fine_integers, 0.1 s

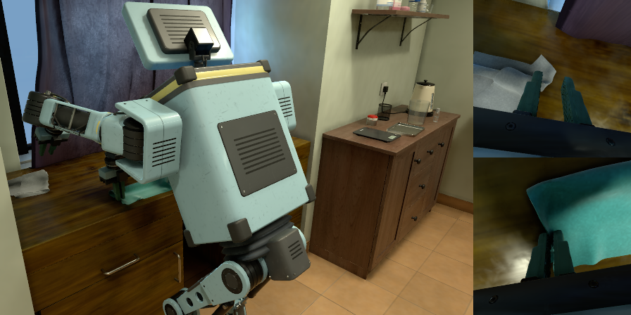R 389 154 777, 1 -5 -100, 1 -100 5, 6. L 754 258 872, 53 14 -84, 8 -99 -12, 26. Base. Camera -728 745 1399, 64 -69 -36, -72 -69 4
38885,15386,77737,30881,95,116,644,75434,25825,87243,-28904,-645,-8321,2600,0,0,0

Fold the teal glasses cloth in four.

38930,15285,77887,30863,65,83,587,75469,25861,87209,-28908,-645,-8317,2600,3,-22,-1
